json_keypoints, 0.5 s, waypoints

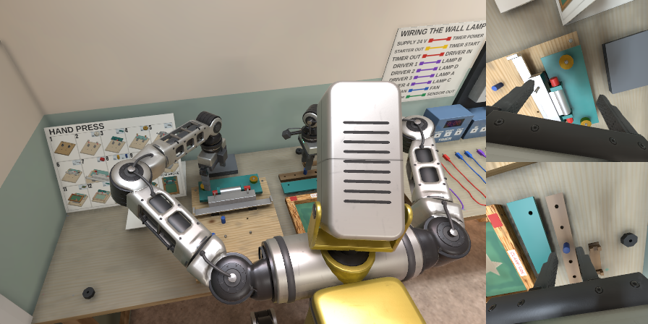R 521 -114 69, 0 0 -100, 100 0 0, 34. L 477 226 119, 0 0 -100, 86 -51 0, 110. Base. Camera -216 229 814, 72 -10 -68, -17 -99 -3
{"right": {"points": [521.4, -113.7, 189.1, 494.4, -113.7, 69.2, 548.0, -113.7, 69.1]}, "left": {"points": [477.1, 226.1, 239.2, 532.5, 193.0, 118.9, 420.9, 259.6, 119.4]}, "base": [0.0, 0.0, 0.000]}

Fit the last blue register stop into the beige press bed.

{"right": {"points": [520.3, -114.1, 183.7, 493.6, -114.0, 63.7, 547.2, -114.0, 63.7]}, "left": {"points": [576.8, 231.4, 211.7, 642.0, 230.7, 91.8, 512.0, 230.8, 91.6]}, "base": [0.1, 0.1, 0.000]}
